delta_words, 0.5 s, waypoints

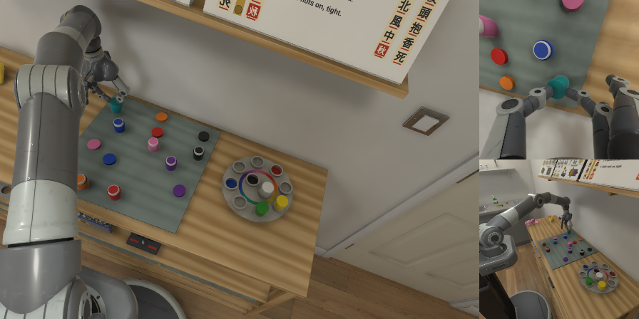R -304 844 765, 17 99 -4, -97 17 18, 21, tips 0 -24 175, 30 94 177, 0 21 176, -30 94 176. Base. Camera 926, 16 82 54, 98 -19 0

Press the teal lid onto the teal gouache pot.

R left 5 down 15 away 1 tipnear 1 tipright 5 close 15t500510496i500500500m500489496r500500500 B500500500
